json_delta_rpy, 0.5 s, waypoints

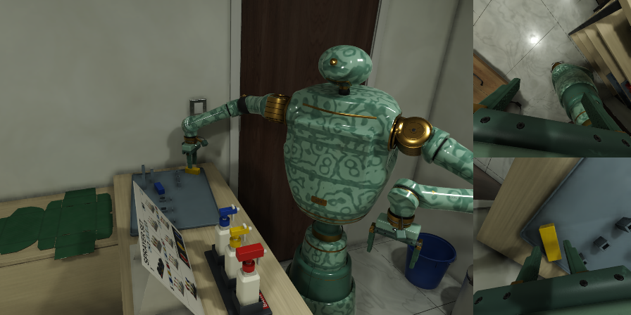R 33 -716 907, 0 1 -100, 97 26 0, 40. L 269 282 992, 0 0 -100, 0 -100 0, 110. Base. Camera 1215 376 1694, -74 -52 -42, -58 82 1

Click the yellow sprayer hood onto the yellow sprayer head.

{"right": {"position": {"x": -1.7, "y": -1.4, "z": -12.4}, "rotation": {"roll": -0.2, "pitch": 0.1, "yaw": 0.4}}, "left": {"position": {"x": -0.1, "y": -0.1, "z": -0.3}}, "base": {"forward": -0.1, "left": 0.1, "turn_left": 0.0}}
